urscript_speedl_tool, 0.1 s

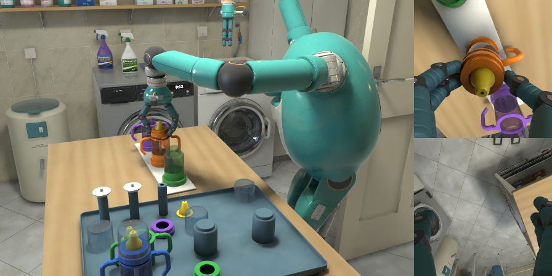R 88 243 1733, 0 100 0, -7 0 -100, 126, tips 0 -75 146, 12 74 147, -12 74 147. L -155 454 1204, 1 100 -1, -99 1 10, 52, tips 0 35 145, 12 -35 146, -12 -34 146. Base. Camera 580, 0 37 93, 100 0 0

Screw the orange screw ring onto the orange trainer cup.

speedl(in_tool([0.000, 0.000, 0.000, 0.00, 0.00, 0.00]), a=5) # right
rq_move(0) # right
set_thumb([0.000, 0.000, 0.000]) # right
set_index([0.000, 0.000, 0.000]) # right
set_middle([0.000, 0.000, 0.000]) # right
speedl(in_tool([-0.001, -0.009, 0.002, 0.01, 0.01, 1.65]), a=5) # left
rq_move(179) # left
set_thumb([0.000, 0.000, 0.000]) # left
set_index([0.000, 0.000, 0.000]) # left
set_middle([0.000, 0.000, 0.000]) # left
set_base([0.000, 0.000, 0.00])
